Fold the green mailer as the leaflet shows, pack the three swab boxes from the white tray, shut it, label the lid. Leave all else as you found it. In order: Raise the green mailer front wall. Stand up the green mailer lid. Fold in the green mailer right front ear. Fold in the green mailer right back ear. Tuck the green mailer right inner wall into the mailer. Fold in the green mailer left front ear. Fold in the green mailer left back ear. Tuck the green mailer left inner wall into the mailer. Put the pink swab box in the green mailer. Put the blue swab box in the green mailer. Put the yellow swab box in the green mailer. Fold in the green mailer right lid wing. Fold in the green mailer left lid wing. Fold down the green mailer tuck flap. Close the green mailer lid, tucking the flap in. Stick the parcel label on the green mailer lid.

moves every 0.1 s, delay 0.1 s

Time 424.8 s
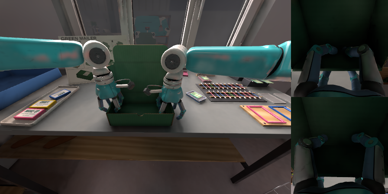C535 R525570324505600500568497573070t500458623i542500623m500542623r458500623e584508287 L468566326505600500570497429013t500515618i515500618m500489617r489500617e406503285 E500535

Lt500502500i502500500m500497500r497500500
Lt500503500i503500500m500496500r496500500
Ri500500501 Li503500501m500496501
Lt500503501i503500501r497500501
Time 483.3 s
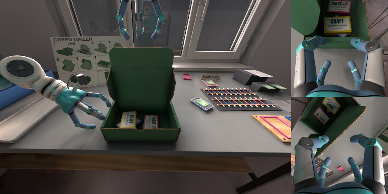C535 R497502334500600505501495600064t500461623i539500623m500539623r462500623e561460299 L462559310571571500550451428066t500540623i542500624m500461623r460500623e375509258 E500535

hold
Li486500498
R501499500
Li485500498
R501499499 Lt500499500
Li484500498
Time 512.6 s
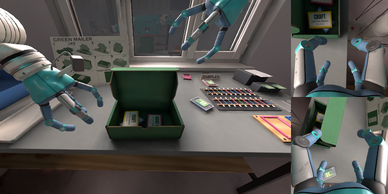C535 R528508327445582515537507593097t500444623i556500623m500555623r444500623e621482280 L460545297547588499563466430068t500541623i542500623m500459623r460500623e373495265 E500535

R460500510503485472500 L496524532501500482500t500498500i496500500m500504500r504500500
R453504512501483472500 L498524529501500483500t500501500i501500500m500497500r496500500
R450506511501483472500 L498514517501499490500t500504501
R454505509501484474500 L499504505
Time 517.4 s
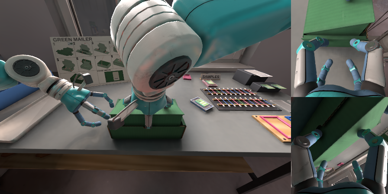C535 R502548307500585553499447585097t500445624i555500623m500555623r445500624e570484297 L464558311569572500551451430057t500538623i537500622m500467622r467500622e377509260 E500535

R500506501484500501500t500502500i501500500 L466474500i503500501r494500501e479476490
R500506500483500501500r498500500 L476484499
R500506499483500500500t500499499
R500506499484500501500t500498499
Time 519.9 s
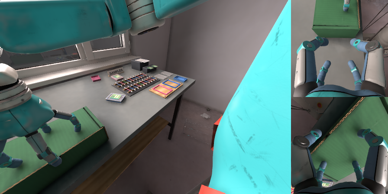C535 R444555281498600500426499567098t500444623i556500623m500556624r444500623e499488328 L408550248546573551587451491065t500539623i539500623m500460623r461500623e392501150 E452535

hold
R501501500 L500497499
R502485501500500499500 L501483500
R504466504500501500500t500503500i496500500m500495500r504500500 L502468500498500501500
R512461517502505503500t500512500i487500500m500488500r513500500 L508466498493500506500
R522469531504510506500r513500500 L515473495488500512500
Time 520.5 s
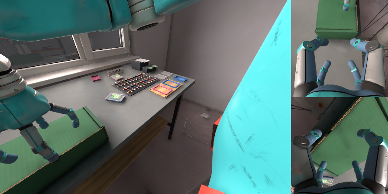C535 R445548282499600500426499567096t500444623i555500623m500555623r444500623e500485329 L408543248546574550587452492065t500539623i539500623m500460623r461500623e391497149 E452535

R531476544505514509500t500509500i487500500m500488500r513500500 L521481492482501518500
R536480550506516511500t500505500i488500500m500488500r512500500 L524487490478501522500
R538481553506517512500t500503500i488500500m500488500r512500500e559484531 L525490490477500523500
R538481553506517511500t500505500i488500500m500488500r512500500e561482525 L523492490478499522500t500497500i497500500m500503500r504500500
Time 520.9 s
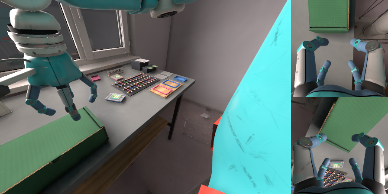C535 R457537300487599509442485580071t500456623i540500623m500541623r459500623e518478344 L416535244524593528597475501065t500539623i539500623m500460623r461500623e385486159 E452535

R537481554507517511500t500511500i490500500m500489500r511500500e564483519 L514494493486499515500t500489500i488500500m500512500r512500500
R535483555507516511500t500512500i495500500m500494500r505500500e564483512 L505497497494500506500t500489500i488500500r512500500
R531487555506514510500t500512500i496500500m500496500r504500500 Lt500489500i488500500m500512500r513500500
R527491558504513509500t500507498i487500497m500487496r512500497 Lt500489500i487500500m500512500r513500500
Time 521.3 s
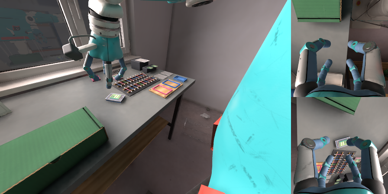C535 R472529325473594523468469589049t500466623i529500623m500529623r471500623e546470353 L421533241501600508600499504049t500531623i532500623m500468623r469500623e384482174 E452535

R523496562503510508500t500502500i498500500m500499500r502500500 Li491500500r506500500
R519500565504508508500t500507498i491500497m500490497r509500497 Lt500495499i491500497m500508498r509500497
R516503564503506507500t500501501i505500501m500505501r496500501 Lt500499501i497500500m500502500r504500500
R514504565503505507500m500504501 Lt500497499i494500498m500505498r506500498
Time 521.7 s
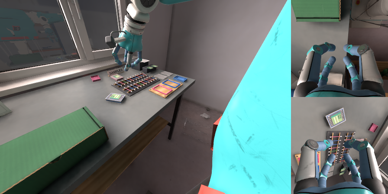C535 R482528352466588533487461591036t500473623i522500622m500523622r477500622e569466352 L421533241502600507600498504028t500521623i520500623m500479623r479500623e384482175 E452535

R513505566503505507500e516495495 Lt500490496i486500494m500514494r514500494
R513505567502506507500r497500501 Lt500499500i499500500m500501500r501500500
R513504566502506507500 Lt500494497i492500496m500508496r509500496
R514505566502505507500 Lt500503503i507500504m500494504r493500504
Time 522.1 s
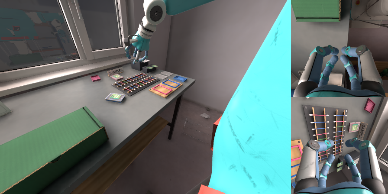C535 R487530382460583539499457590038t500474623i526500623m500526623r474500623e577464349 L421533241502600507600498504013t500514621i511500619m500488620r489500620e384482174 E452535

R514506566503505507500 Lt500498499i497500499m500503499r502500499
R512505562503505506500 Lt500503502i507500503m500495503r493500503
R508503540502503504500 Lt500502501
R503499513
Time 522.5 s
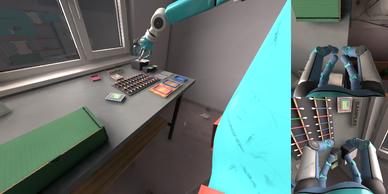C535 R493533411455577545511455589039t500474623i527500623m500526623r474500623e575469350 L421533241502600507600498504015t500515621i512500621m500487621r488500621e384482174 E452535

Lr497500501
R501498499
hold
hold
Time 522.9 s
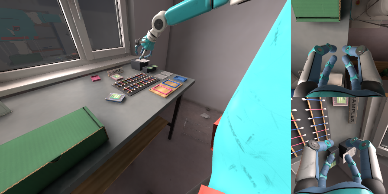C535 R493533415454576546512454588039t500474623i527500623m500526623r474500623e574470351 L421533241502600507600498504021t500517623i517500623m500483623r483500623e384482175 E452535

B496500495
B489500485
B482500471
R504497498500501500500 L503497499 B475500459
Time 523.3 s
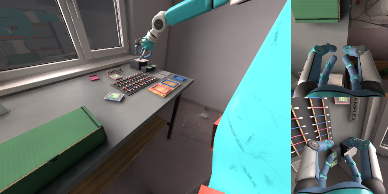C535 R493533415455577546512454588039t500474623i527500623m500526623r474500623e575470350 L421533241502600507600498504021t500517623i518500623m500483623r482500623e384482174 E452535

B468499448
R502498499 B462499437
B456498425
B453498416
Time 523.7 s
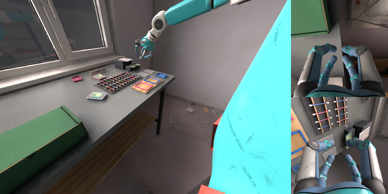C535 R494533415455577546513454588039t500474623i527500623m500526623r474500623e575470350 L421533241502600507600498504021t500517623i518500623m500483623r482500623e384482175 E452535

R501498500 L500499500 B451497405
R502500501 B450497397
L501499501 B450496397
B451495398
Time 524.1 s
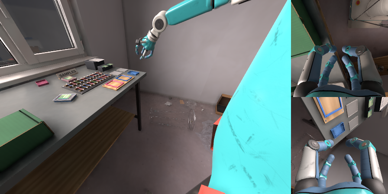C535 R494533415455577546513454588039t500474623i527500623m500526623r474500623e574470350 L421533242502600507600498504021t500517623i518500623m500483623r482500623e383483175 E452535

B455493403
B460491409
L499499500 B466491414
B472490423
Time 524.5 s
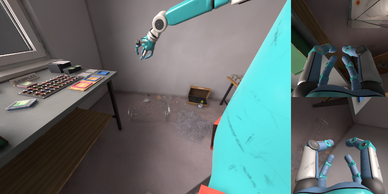C535 R494533415455576546513454588039t500474623i527500623m500526623r474500623e574470351 L421533242502600507600498504021t500517623i518500623m500483623r482500623e383483175 E452535

R499499500 B479488434
R498499501 L499500500 B486488446
R498499501 B493487457
L500499500 B502486471
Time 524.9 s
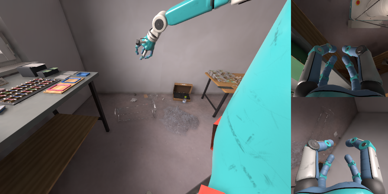C535 R494533415455576546513454588039t500474623i527500623m500526623r474500623e574470351 L421533242502600507600498504021t500517623i518500623m500483623r482500623e383483175 E452535

R498500500 B512485483
L499499500 B521485495
R496500500 L498500499 B530485503
B539485500
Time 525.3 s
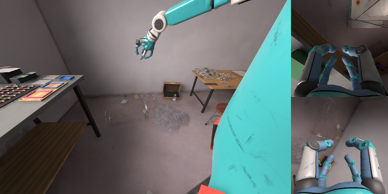C535 R494533415455576546513454588039t500474623i527500623m500526623r474500623e574470350 L421533241501600507600498504021t500517623i518500623m500483623r482500623e383483175 E452535

B547485495
B553485490
B559485486
B564485484
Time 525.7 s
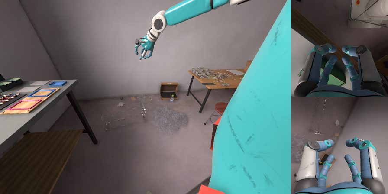C535 R493533415455576546513454588039t500474623i527500623m500526623r474500623e574470351 L421533241502600508600498504021t500517623i518500623m500483623r482500623e383483175 E452535

B567485483
B568485482
R500499500 B569484482
B568484483
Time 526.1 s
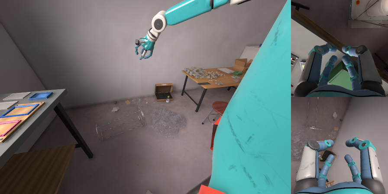C535 R493533415455576546513454588039t500474623i527500623m500526623r474500623e574470351 L421533241502600507600498504021t500517623i518500623m500483623r482500623e383483175 E452535

B566484484
B562484487
B556483490
B550483494
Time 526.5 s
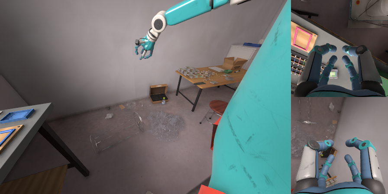C535 R493533415455577546513454588039t500474623i527500623m500526623r474500623e574470350 L421533241502600507600498504021t500517623i518500623m500483623r482500623e384482174 E452535

B542483498
L502498499 B534482503
L502498499 B525482508
B515481514
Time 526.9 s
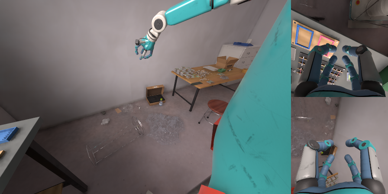C535 R494533415455577546513454588039t500474623i527500623m500526623r474500623e575470350 L421533241502600507600498504021t500517623i518500623m500483623r482500623e384482174 E452535

B506481519
B500480524
B498481523
L500499499 B497483520
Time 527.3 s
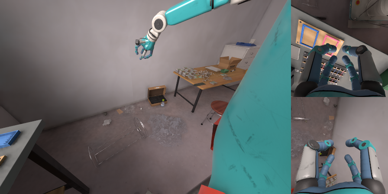C535 R493533415455577546513454588039t500474623i527500623m500526623r474500623e574470350 L421533241502600507600498504021t500517623i518500623m500483623r482500623e384482175 E452535

R501499501 B497483527
B497485533
R500498499 B497486539
B497487548
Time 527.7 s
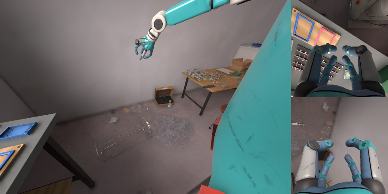C535 R493533415455577546513454588039t500474623i527500623m500526623r474500623e574470351 L421533241502600507600498504021t500517623i518500623m500483623r482500623e384483175 E452535

R499499500500499500500 B498489553
R499499500 L500499499 B498491559
R499499500 B498492566
L500499499500499500500 B498495569
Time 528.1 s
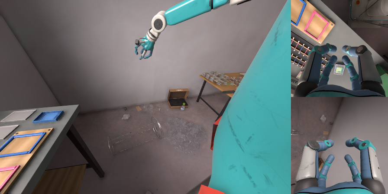C535 R493533415455577546512454588039t500474623i527500623m500526623r474500623e574470351 L421533241502600507600498504021t500517623i518500623m500483623r482500623e384483174 E452535

R500499500 B499497572
B500499576
R499499500 B500502579
B501504582
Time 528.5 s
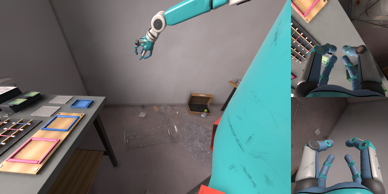C535 R493533415455577546512454588039t500474623i527500623m500526623r474500623e574470351 L421533241502600507600498505021t500517623i518500623m500483623r482500623e383483174 E452535

B501507581
R500499500 L499499500 B501509580
B502512579
B502514575
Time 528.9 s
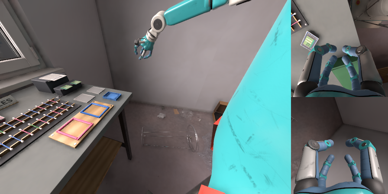C535 R493533415455577546512454588039t500474623i527500623m500526623r474500623e573470351 L421533241502600507600498505021t500517623i518500623m500483623r482500623e383483174 E452535

B501517568
B500519562
B499522555
R501499500 B497525551
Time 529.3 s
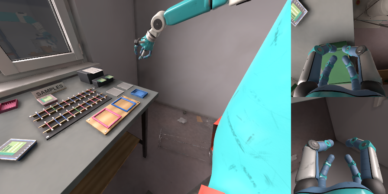C535 R492533415455577546512454588039t500474623i527500623m500526623r474500623e573470351 L421533241502600507600498505021t500517623i518500623m500483623r482500623e383482174 E452535

B496527549
B496529547
R500498499 B497531543
B497532536
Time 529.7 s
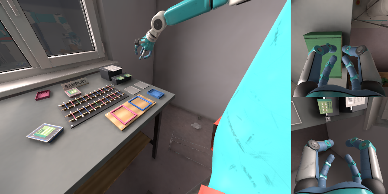C535 R493533415455577546512454588039t500474623i527500623m500526623r474500623e573470351 L421533241502600507600498505021t500517623i518500623m500483623r482500623e383483174 E452535

B497533527
R503499500 B498534523
B499535519
R500498499
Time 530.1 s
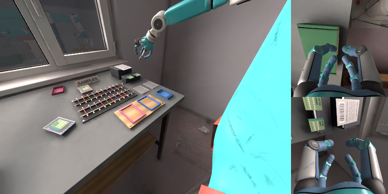C535 R493533415455577546512454588039t500474623i527500623m500526623r474500623e574470350 L421533241502600507600498505021t500517623i518500623m500483623r482500623e383482174 E452535

R502499500
hold
hold
L500499500
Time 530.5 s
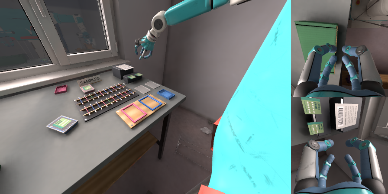C535 R493533415455577546512454588039t500474623i527500623m500526623r474500623e574470351 L421533241502600507600498505021t500517623i518500623m500483623r482500623e383482174 E452535

hold
hold
hold
L500499500500501500500
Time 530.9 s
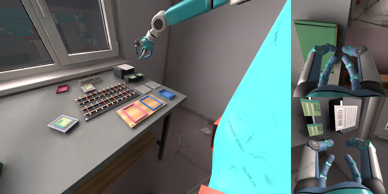C535 R493533415455577546512454588039t500474623i527500623m500526623r474500623e574470350 L421533241502600507600498505021t500517623i518500623m500483623r482500623e384482174 E452535

hold
R497503498503500503500t500502500i499500500m500498500r502500500 L501499499500499500500 B500500500
R489514495508500508500t500505498i493500498m500493498r507500498
R480522489512498512500t500501500i499500500m500499500r501500500e502532497
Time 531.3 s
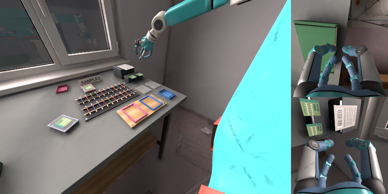C535 R493534415454575547513453587038t500474623i527500623m500526623r474500623e575470350 L421533241502600507600498505021t500517623i518500623m500483623r482500623e384482174 E452535

R484526491514499514500i499500500e510548491 L500498503500501500500
R486527491514499514500r498500501e509565484 L501499504
R486523495513499513500i501500501
R484522502511500511500 L501498497
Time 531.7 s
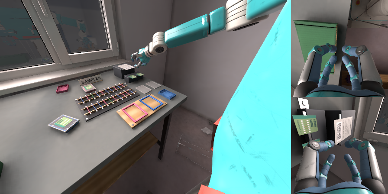C535 R484545410440554558522441578035t500476623i524500622m500524623r476500623e577490346 L421533241502600507600498505021t500517623i518500623m500483623r482500623e384483175 E452535

R482519507508500507500 L499499498
R485514510505500504500
R488507510
R489503509t500502500i498500500m500499500r502500500 L501499498
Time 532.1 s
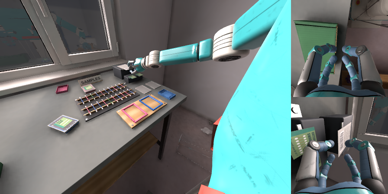C535 R477553413434540564529435571036t500475623i525500623m500525623r475500623e570510340 L421533241502600507600498505021t500517623i518500623m500483623r482500623e384483174 E452535

R492501507t500510500i490500500m500490500r510500500 L500499498
R496500503t500512500i488500500m500488500r512500500
Rt500512500i487500500m500488500r512500500
Rt500503498i495500498m500496498r504500498
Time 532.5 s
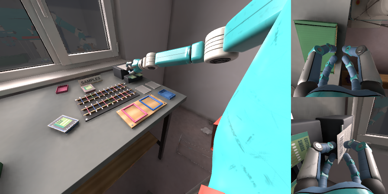C535 R473555416434539564529435570022t500483623i519500624m500519623r481500624e564511341 L421534241502600507600498505021t500517623i518500623m500483623r482500623e384483174 E452535

Rt500501500i498500500m500499500r502500500
Rt500502499i497500499m500498499r503500499
Rt500506498i492500497m500493497r508500497
Rt500509496i487500494m500488494r512500494
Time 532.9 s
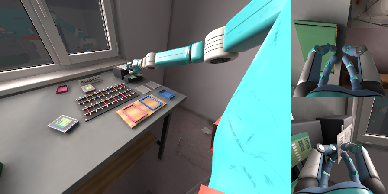C535 R473555416434539564529435570012t500488623i513500623m500514623r487500623e564511341 L421533241502600507600498505021t500517623i518500623m500483623r482500623e384483174 E452535

Rt500501501i499500501m500498501r501500501
Rt500499500i498500499m500501501r501500500
Rt500503498i493500496m500496498r506500497
hold
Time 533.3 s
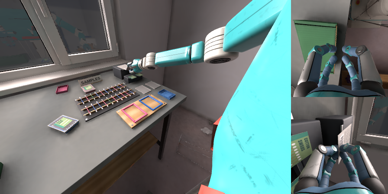C535 R473555416434539564529435570005t500490623i509500623m500509622r490500623e564511341 L421533241502600507600498505021t500517623i518500623m500483623r482500623e384483174 E452535

R502495499t500505498i492500496m500494497r507500496
R504490497
R506487494t500505498i492500496m500494497r508500496
R509485491
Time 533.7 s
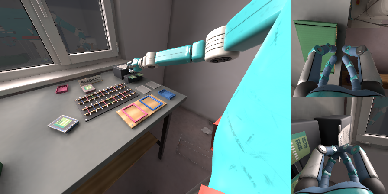C535 R474553416434539564529435570003t500491622i507500621m500508621r491500622e565510341 L421534241502600507600498505021t500517623i518500623m500483623r482500623e384482174 E452535

R511483490t500504498i494500497m500496498r507500497
R512482488501499501500r506500497
R515481485
R518480483
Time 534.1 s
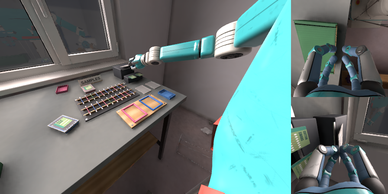C535 R478547412433538564529435570002t500492622i507500621m500508621r492500622e574507341 L421533241502600507600498505021t500517623i518500623m500483623r482500623e384483174 E452535

R519481481501500501500
R521482479502500502500e530496490
R525483476503500504500e533498485
R528482474504500504500
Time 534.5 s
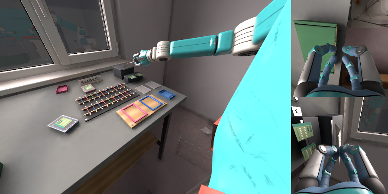C535 R486539404433536564530434569002t500492622i507500621m500508621r492500622e586504338 L421533241502600507600498505021t500517623i518500623m500483623r482500623e384482174 E452535

R521486480503500503500t500505497i493500496m500495497r507500496
Ri491500495m500494496r508500495
R500499499t500504498i494500497m500496498r506500497
hold
